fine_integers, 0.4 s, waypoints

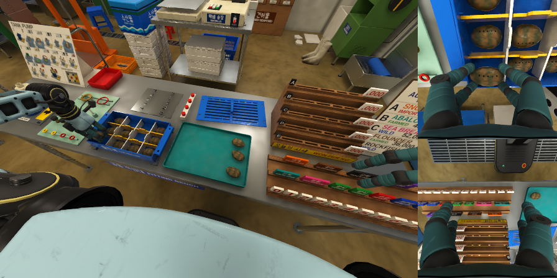R 283 -312 313, 0 0 -100, 0 100 0, 112, tips 19 -66 131, 19 66 131, -19 66 131, -19 -66 131. L 333 578 66, 0 0 -100, -5 -100 0, 38, tips 19 26 131, 19 -29 131, -19 -26 131, -19 27 131. Base. Camera 125 18 572, 52 14 -84, 25 -97 0
28337,-31183,31253,-3,-31396,22,11170,1857,-6588,13114,1857,6574,13119,-1857,6572,13120,-1857,-6572,13120,33316,57844,6609,-31400,746,-28,3817,1880,2572,13078,1857,-2865,13113,-1857,-2573,13085,-1857,2735,13089,0,0,0

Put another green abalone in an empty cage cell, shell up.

28339,-31171,31255,-2,-31382,13,11170,1857,-6583,13117,1857,6567,13123,-1857,6567,13123,-1857,-6567,13123,33308,57694,6668,-31402,745,-28,4103,1880,2972,13078,1857,-3065,13113,-1857,-2974,13085,-1857,3035,13089,19,-8,0
